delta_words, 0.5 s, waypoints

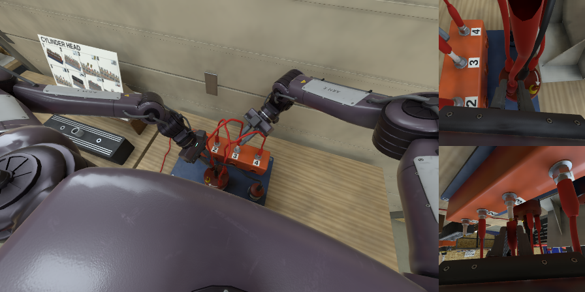R 86 529 312, -64 64 -42, 55 0 -84, 15. L -33 550 227, 57 77 -30, -46 0 -89, 17. Base. Camera 1519, 0 88 48, 100 0 0

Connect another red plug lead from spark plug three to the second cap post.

R down 15 near 1 close 15 L down 15 close 17 B500500500
